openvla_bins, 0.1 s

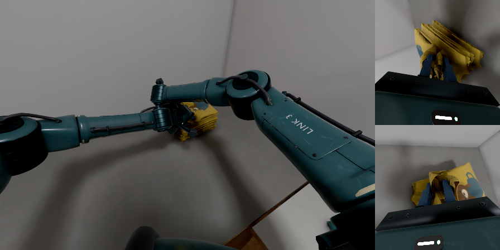R -57 -85 720, 18 8 98, 79 -60 -9, 26. L 8 -22 640, 42 -3 91, -64 69 32, 26. Base. Head -14 39. Camera 1264, 0 -78 -63

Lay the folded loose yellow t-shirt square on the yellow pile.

124 129 124 128 128 128 60 124 128 124 128 128 128 59 128 128 128 128 128
